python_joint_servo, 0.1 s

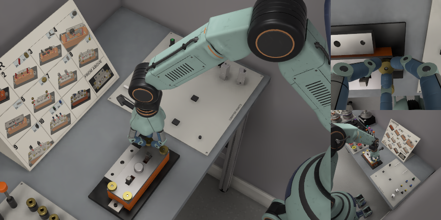R joints -20 29 102 -4 41 145, 458 170 72, 0 0 -100, -54 -84 0, 17, tips 0 -16 146, 15 8 146, -14 9 146. Torso joints 287. Base. Camera 47 704 1153, 32 -49 -81, -83 -56 0
arm.servo_j([-0.346, 0.512, 1.789, -0.063, 0.721, 2.537])
arm.gripper.move(0.017)
arm.move_thumb(0.000, -0.016, 0.146)
arm.move_index(0.015, 0.008, 0.146)
arm.move_middle(-0.014, 0.009, 0.146)
torso.move(0.287)
base.move(0.000, 0.000, 0.000)

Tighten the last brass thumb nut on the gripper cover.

arm.servo_j([-0.342, 0.511, 1.787, -0.062, 0.724, 2.559])
arm.move_thumb(0.001, 0.010, 0.130)
arm.move_index(-0.020, -0.003, 0.123)
arm.move_middle(0.013, -0.016, 0.121)
